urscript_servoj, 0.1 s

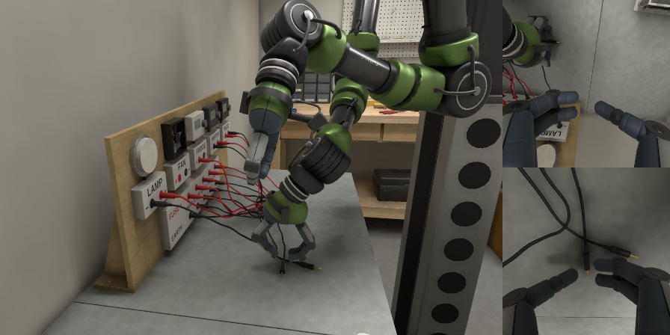R joints -75 20 52 -45 -62 -88, 278 255 832, 3 6 -100, -100 -6 -3, 20, tips 0 -19 129, 12 18 130, -12 18 130. L joints 28 -24 137 -29 -83 -117, 315 390 1061, 22 0 -97, 0 100 0, 20, tips 0 19 129, 12 -18 130, -12 -18 130. Torso joints 795. Base. Camera 225 874 1252, 18 -93 -33, -98 -18 -2
servoj([-1.3156, 0.3429, 0.9031, -0.7842, -1.0824, -1.5385]) # right
rq_move(214) # right
set_thumb([0.000, -0.019, 0.129]) # right
set_index([0.012, 0.018, 0.130]) # right
set_middle([-0.012, 0.018, 0.130]) # right
servoj([0.4865, -0.4266, 2.3979, -0.5145, -1.4484, -2.0466]) # left
rq_move(214) # left
set_thumb([0.000, 0.019, 0.129]) # left
set_index([0.012, -0.018, 0.130]) # left
set_middle([-0.012, -0.018, 0.130]) # left
set_torso([0.795])
set_base([0.000, 0.000, 0.0000])

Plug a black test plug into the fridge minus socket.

servoj([-1.3283, 0.4782, 0.6133, -0.8421, -1.0433, -1.3384]) # right
set_thumb([0.000, -0.020, 0.129]) # right
set_middle([-0.012, 0.019, 0.131]) # right
set_index([0.012, -0.019, 0.130]) # left
set_middle([-0.012, -0.019, 0.130]) # left
